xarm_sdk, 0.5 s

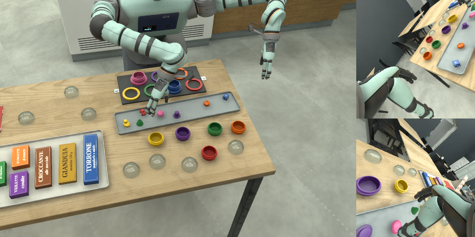R 671 -98 885, -2 0 -100, 62 -79 -1, 71, tips 12 -3 104, 18 81 106, 3 81 105. L 599 340 931, 0 0 -100, -96 27 0, 71, tips 13 3 105, 17 -81 106, 3 -81 105. Base. Camera 1516 -266 1822, -63 18 -76, 24 97 3
right.set_servo_cartesian([670.9, -97.7, 885.3, -179.5, 0.9, 38.1])
right.set_gripper_position(752)
right.move_thumb(12.4, -3.0, 104.3)
right.move_index(17.9, 80.7, 105.5)
right.move_middle(3.1, 81.0, 105.4)
left.set_servo_cartesian([599.1, 340.2, 931.2, -179.9, 0.1, -105.4])
left.set_gripper_position(750)
left.move_thumb(12.7, 2.8, 104.7)
left.move_index(17.5, -80.7, 105.6)
left.move_middle(3.0, -81.2, 105.4)
base.move(0.0, 0.0, 0.0)

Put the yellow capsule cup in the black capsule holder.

right.set_servo_cartesian([760.6, -122.7, 865.8, -180.2, 0.3, 39.4])
right.set_gripper_position(750)
right.move_thumb(12.4, -2.9, 104.4)
right.move_index(17.9, 80.5, 105.5)
right.move_middle(3.1, 81.2, 105.4)
left.set_servo_cartesian([599.0, 340.1, 931.0, -180.0, 0.1, -105.5])
left.set_gripper_position(755)
left.move_thumb(12.7, 3.4, 104.6)
left.move_index(17.4, -80.9, 105.5)
left.move_middle(3.0, -81.7, 105.3)
base.move(-0.2, 0.0, 0.0)
